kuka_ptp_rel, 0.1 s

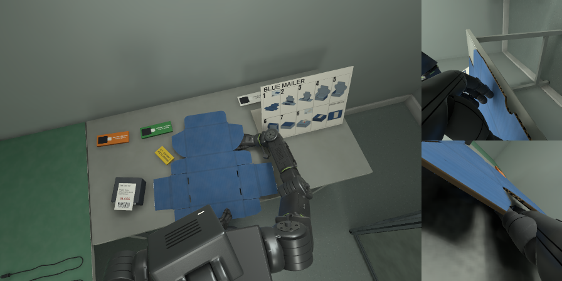R joints 30 27 -28 48 97 -63 -95, 538 -218 770, 10 28 -96, 33 90 29, 25, tips 47 87 63, 22 120 81, 3 129 85, -15 121 82, -33 102 74. L joints -41 10 -40 119 -3 -22 -79, 227 -51 825, 76 -4 -64, 2 100 -5, 68, tips 16 1 105, 17 -80 105, 3 -80 105, -10 -81 102, -23 -80 90. Torso joints 797. Base. Camera 90 -31 1947, 40 -4 -92, -17 -98 -3

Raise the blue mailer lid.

R: GRIP(25.1)
R: SET_little({little_x 0.6, little_y 0.4, little_z -1.4})
L: PTP_REL {A1 3.13, A2 -2.47, A3 0.82, A4 -1.93, A5 -0.02, A6 -1.27, A7 0.37}
L: GRIP(69.3)
